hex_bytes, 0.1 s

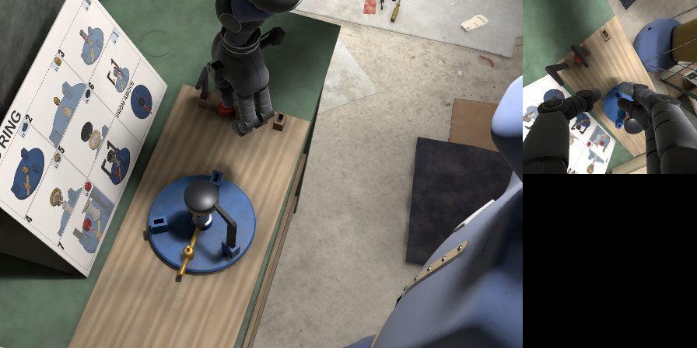R 32 1238 796, 0 100 -2, 57 -2 -82, 28, tips 0 -26 177, 15 25 178, -15 24 178. Camera 1428, 5 88 48, 100 -6 0

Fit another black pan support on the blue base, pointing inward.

89478B81F805807667D11800800800800800800800800800
